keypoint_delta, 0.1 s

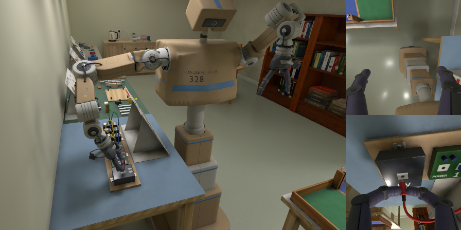R -188 634 792, 45 88 14, -22 -5 97, 6, tips 0 -11 130, 0 12 131. L 433 288 886, 0 100 0, -93 0 -36, 126, tips 0 75 146, 0 -74 147. Base. Camera 705, 2 43 90, 100 -4 0

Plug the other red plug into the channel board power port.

R490507494512490518515489505t500502499i500496498 L500500501501500499501500499 B500500500
